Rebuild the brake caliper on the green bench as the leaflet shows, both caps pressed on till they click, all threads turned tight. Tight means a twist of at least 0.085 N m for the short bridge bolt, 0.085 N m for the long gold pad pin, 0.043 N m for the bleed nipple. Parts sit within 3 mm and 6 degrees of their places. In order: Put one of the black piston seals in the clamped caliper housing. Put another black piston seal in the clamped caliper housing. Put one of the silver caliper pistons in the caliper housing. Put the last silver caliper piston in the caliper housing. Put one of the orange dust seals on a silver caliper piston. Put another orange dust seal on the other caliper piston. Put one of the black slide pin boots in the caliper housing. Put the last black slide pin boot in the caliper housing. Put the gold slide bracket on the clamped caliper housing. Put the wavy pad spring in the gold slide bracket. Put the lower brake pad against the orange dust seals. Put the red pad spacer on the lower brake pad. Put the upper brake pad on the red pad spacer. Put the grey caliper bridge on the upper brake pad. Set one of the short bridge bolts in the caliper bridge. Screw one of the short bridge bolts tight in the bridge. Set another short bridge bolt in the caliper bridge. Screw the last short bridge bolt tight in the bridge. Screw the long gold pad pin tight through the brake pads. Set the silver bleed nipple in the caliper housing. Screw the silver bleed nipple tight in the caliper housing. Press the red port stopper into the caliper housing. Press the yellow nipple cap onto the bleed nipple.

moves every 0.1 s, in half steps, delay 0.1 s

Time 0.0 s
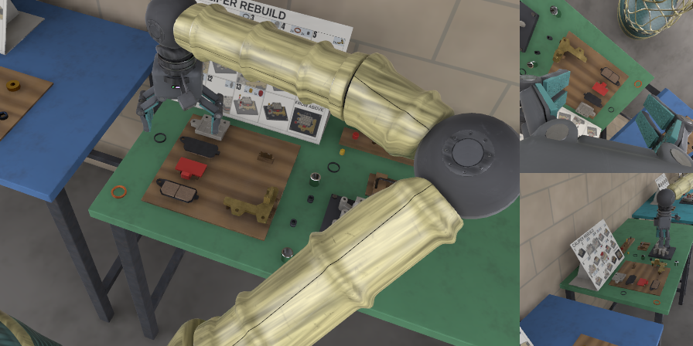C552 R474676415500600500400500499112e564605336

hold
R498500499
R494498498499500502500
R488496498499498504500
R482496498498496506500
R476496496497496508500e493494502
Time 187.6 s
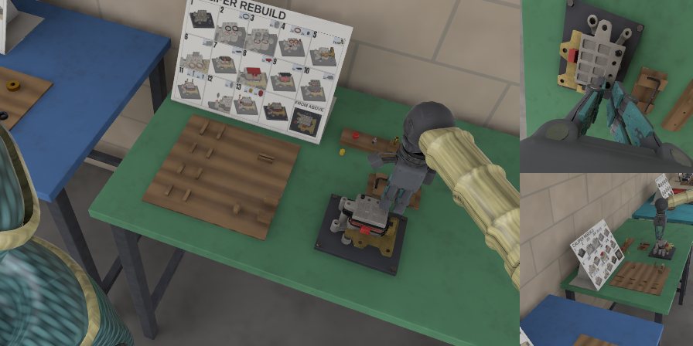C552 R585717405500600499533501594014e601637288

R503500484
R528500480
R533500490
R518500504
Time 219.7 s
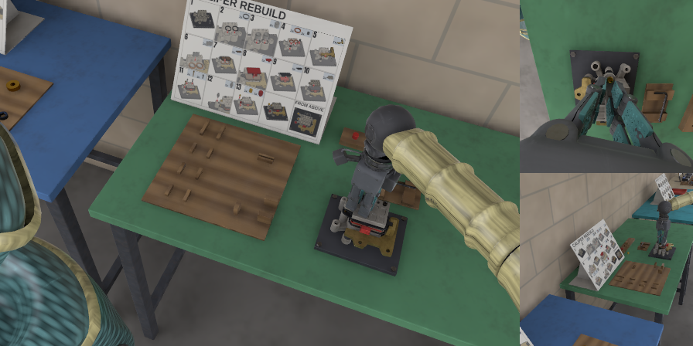C552 R567718403500600500557500582014e599633291

R470500513
R485500493e503504492
R510500476e510518472
R529500472e510518463
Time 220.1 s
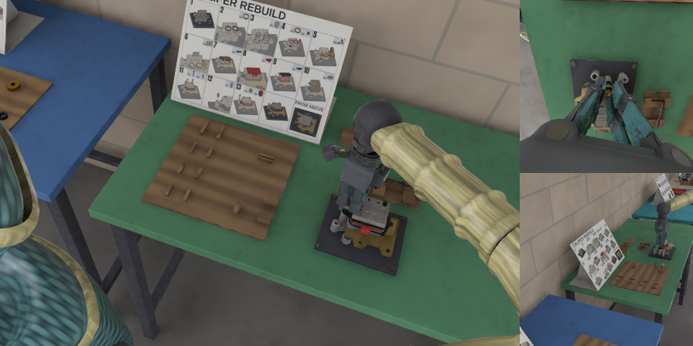C552 R563718404500600500557499582014e598632293

R526500486
R511498506
R488498523
R470500528
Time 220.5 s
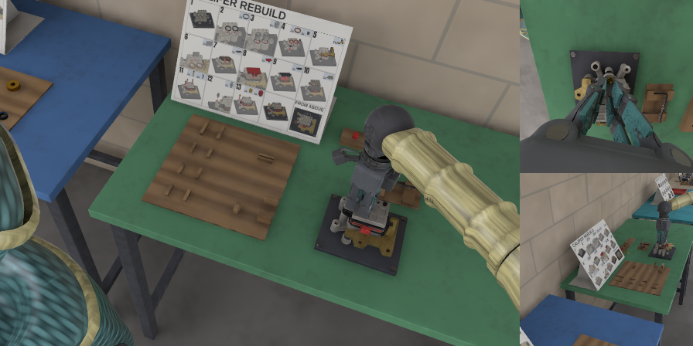C552 R567718403500600500557500582013e600635290

R472500514
R485498493
R508498475
R529498472
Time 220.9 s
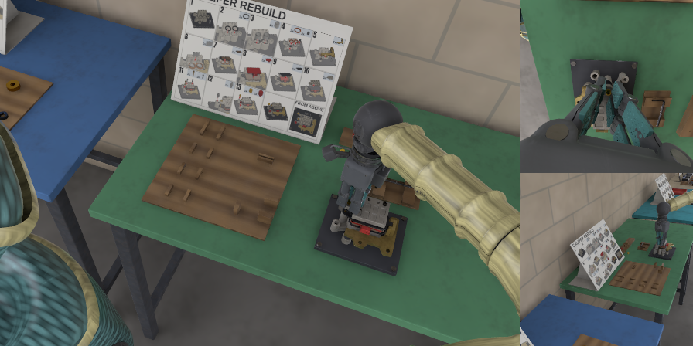C552 R563718404500600500557500582014e599633293

R526502486
R511500506
R488500523
R470500528
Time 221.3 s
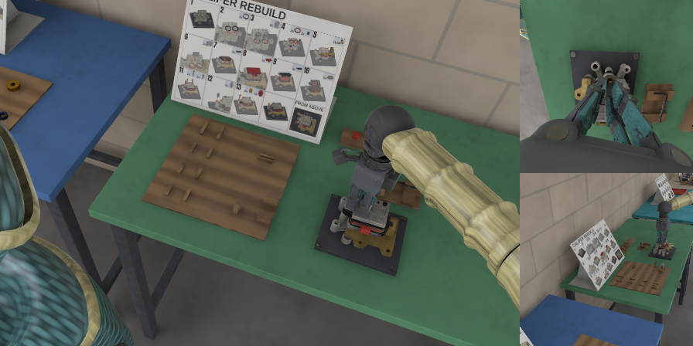C552 R566718404500600500557500582014e599634291

R472500514
R485500493
R508500475
R529498472
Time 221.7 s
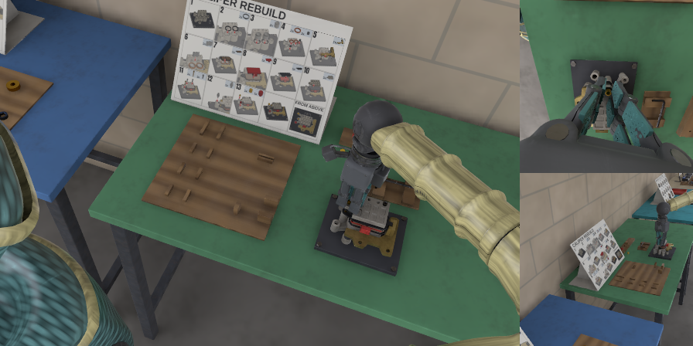C552 R563718405500600500557500582014e599633293

R527500484
R513500504
R490500522
R470500528
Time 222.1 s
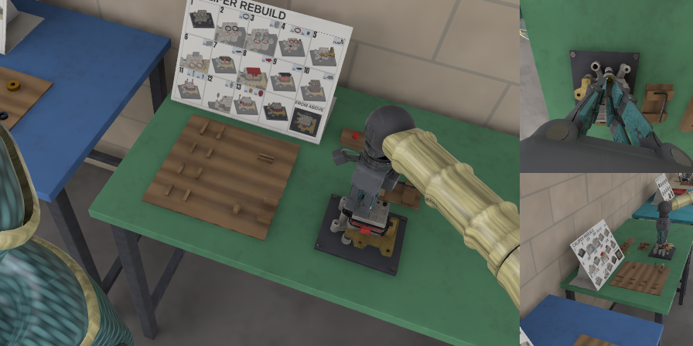C552 R567718403500600500557500582013e599634289

R470500513
R485500493
R510500476
R526500473
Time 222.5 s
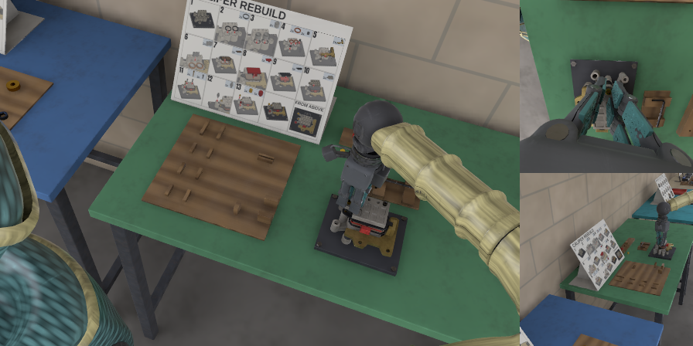C552 R563718404500600500557499582014e598632293

R515500486
R496500507
R487500513
hold
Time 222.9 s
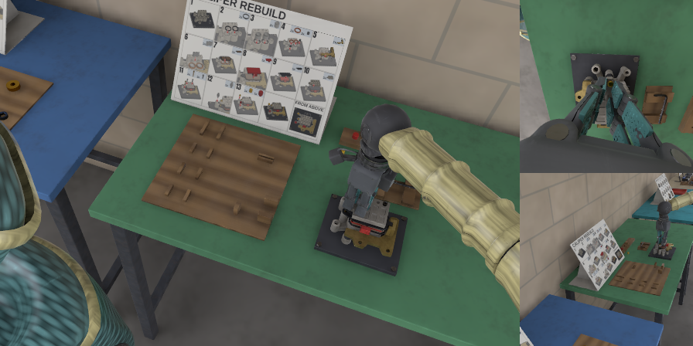C552 R565718404500600500557500582012e599633291

hold
hold
hold
hold
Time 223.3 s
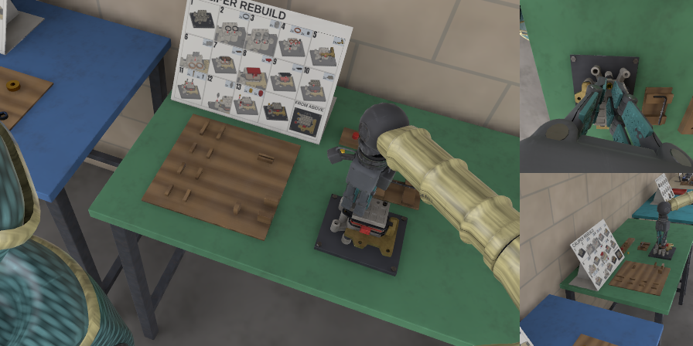C552 R565718404500600500557500582012e599633291

R498498499500500500487
hold
hold
hold
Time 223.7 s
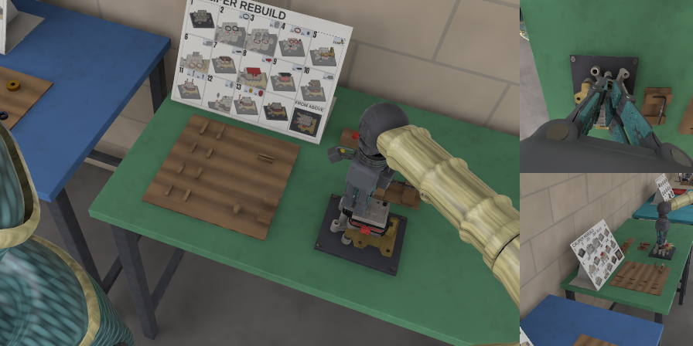C552 R565718404500600500557500582008e599633291

R497500497500514500500
R495500496500542500500
R492500493500564500500e497494497
R490498492500574500500e497492497
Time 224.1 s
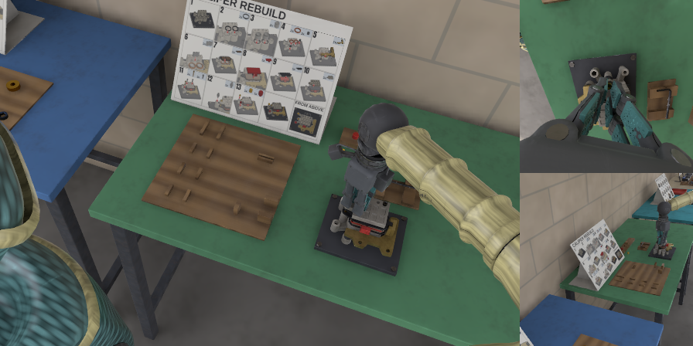C552 R565718403500600500577500564008e598632291

R491498495500560500500
R495498496500530500500
hold
hold
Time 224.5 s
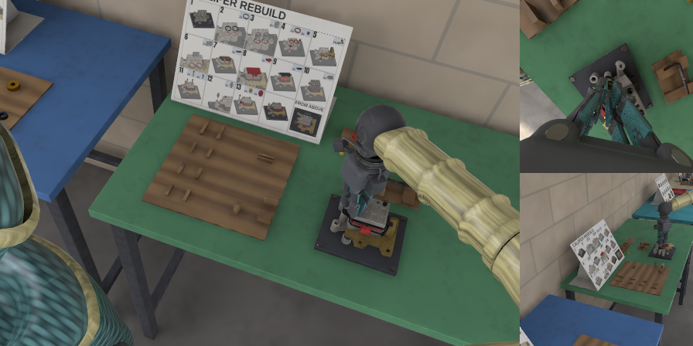C552 R564718403500600501592499540008e598631291

R494498498500530500500
R491498497500558500500
R489498496500568500500
R491498497499564502500
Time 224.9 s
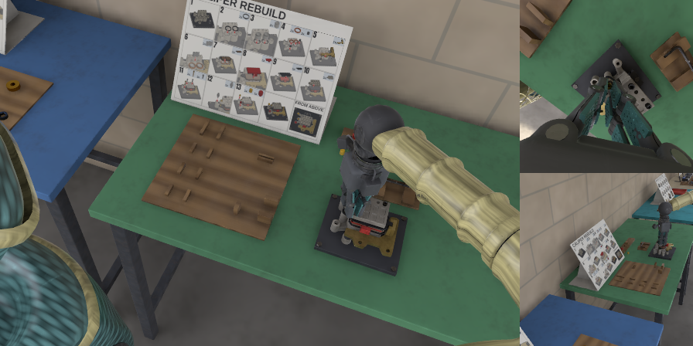C552 R563718402501600501600499507008e597628291

R492498497499540502500
hold
R496498499498502499500
hold
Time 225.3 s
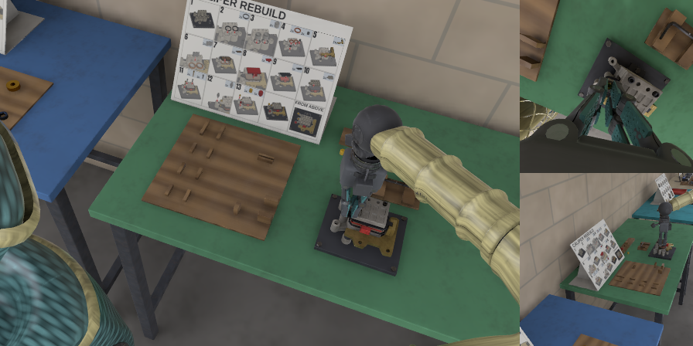C552 R562718402500600500599500488008e596627292

hold
R494498498500526500500
R492498499500552500500
R490498499500564500500
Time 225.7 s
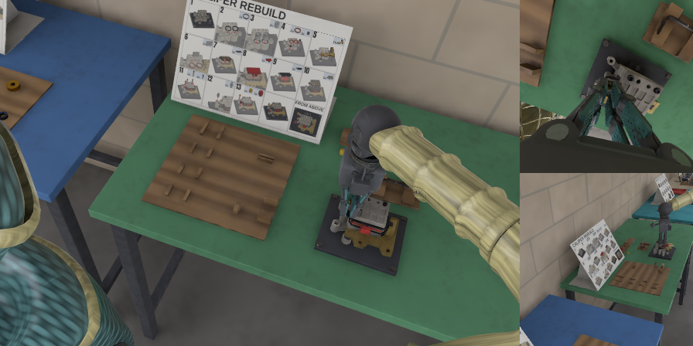C552 R561718402500600500597500475008e596626292

R491498501500564500500
R491498501500564500500
R492498504500560500500
R495498503500538500500
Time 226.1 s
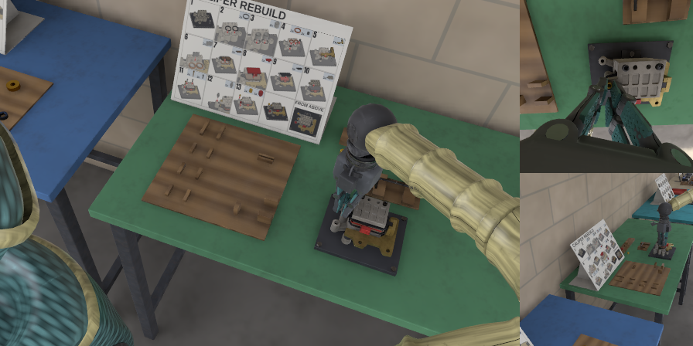C552 R560718403500600500575500433008e594622294

R499498502500514500500
R500498500
hold
R500498500500504500500
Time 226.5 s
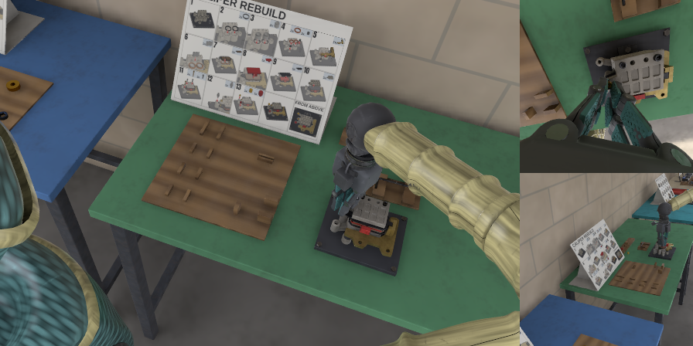C552 R559718403500600500566500425008e593620295

R499498502500520500500e499500502
R497498503500538500500
R496498505501546498500
R496498505501546498500
